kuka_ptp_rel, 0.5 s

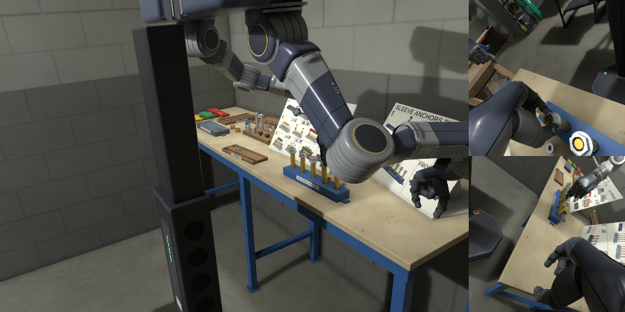R joints 84 50 -80 67 86 -90 -102, 376 -406 143, 0 0 -100, 14 99 0, 23, tips 16 20 124, 15 73 125, 7 43 74, -10 41 66, -21 39 60. L joints 21 57 -93 60 101 -68 -91, 433 17 119, 0 0 -100, 52 86 0, 5, tips 16 -33 124, 16 -61 124, 7 -45 62, -10 -43 56, -22 -42 51. Torso joints 808. Base. Camera -358 -833 595, 42 83 -35, 87 -48 -8

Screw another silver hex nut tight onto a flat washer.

R: PTP_REL {A1 0.09, A2 -0.02, A3 -0.02, A4 0.06, A5 -0.01, A6 -0.01, A7 -0.02}
R: GRIP(23.1)
L: PTP_REL {A1 0.29, A2 0.14, A3 -0.10, A4 0.84, A5 -0.51, A6 0.11, A7 0.32}
L: GRIP(9.2)
L: SET_thumb({thumb_x 2.6, thumb_y 22.1, thumb_z 7.1})
L: SET_index({index_x -3.1, index_y -22.6, index_z 7.8})
